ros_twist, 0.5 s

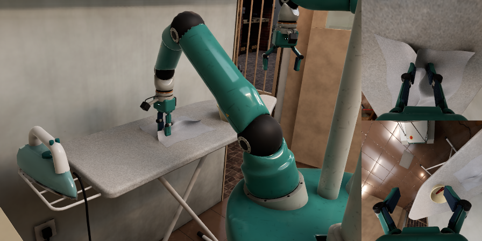R 434 57 1140, 0 0 -100, 0 100 0, 96. L 444 460 896, 0 0 -100, 70 71 0, 27. Camera -657 382 1386, 93 1 -38, 2 -100 2

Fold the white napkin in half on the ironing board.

right_twist: {linear: {x: 0.000, y: 0.000, z: 0.000}, angular: {x: 0.00, y: 0.00, z: 0.00}}
right_gripper: {position: 0.096}
left_twist: {linear: {x: 0.000, y: 0.001, z: 0.000}, angular: {x: 0.00, y: 0.00, z: 0.00}}
left_gripper: {position: 0.014}
